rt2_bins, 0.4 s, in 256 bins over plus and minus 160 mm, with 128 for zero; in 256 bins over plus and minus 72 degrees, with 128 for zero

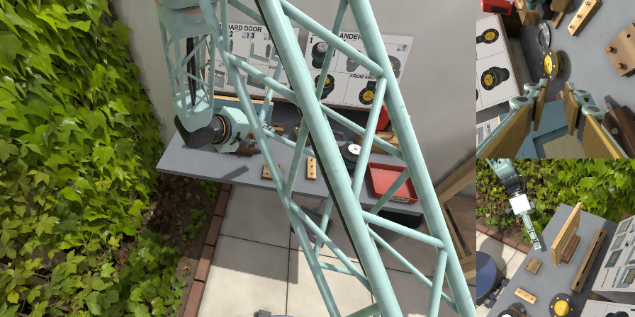R 696 259 1004, 66 -52 -54, -33 45 -83, 27. Camera 56 227 1581, 64 14 -75, 21 -98 0

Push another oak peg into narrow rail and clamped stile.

0 125 121 100 100 169 149 216
